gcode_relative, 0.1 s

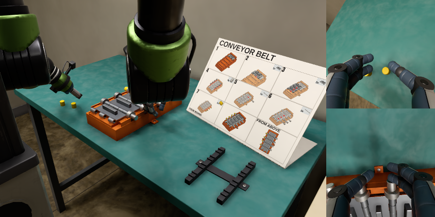R 445 142 909, 0 0 -100, -100 1 0, 24, tips 0 -21 146, 12 20 146, -12 20 147. L 323 478 909, 56 44 -70, 24 -90 -38, 27, tips 0 23 146, 12 -21 147, -12 -21 147. Base. Camera -155 -415 1379, 65 57 -50, 66 -75 0

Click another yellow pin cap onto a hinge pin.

T1 G91 G1 X0.0 Y0.0 Z0.0 A0.0 B0.0 C0.0 S24.0
T2 G91 G1 X-0.5 Y-0.6 Z-7.1 A0.0 B0.0 C0.0 S26.6
